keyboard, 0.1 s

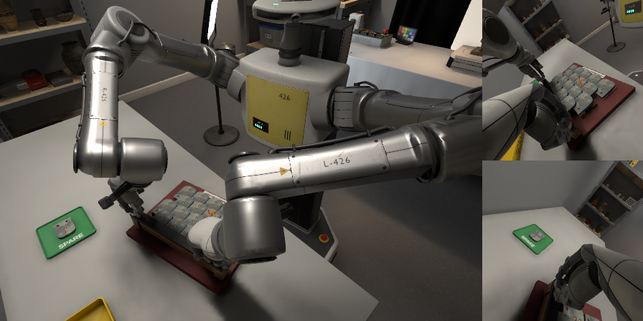R -277 507 436, 0 100 1, -76 -1 65, 17, tips 16 35 134, 26 68 136, 6 68 136, -11 47 60. L -63 506 300, 1 100 0, 75 -1 -66, 18, tips 16 -34 134, 26 -68 135, 7 -68 136, -11 -46 60. Base. Camera 589, -2 64 77, 100 4 0

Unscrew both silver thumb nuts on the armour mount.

R> q4 x15 L> q4 x14
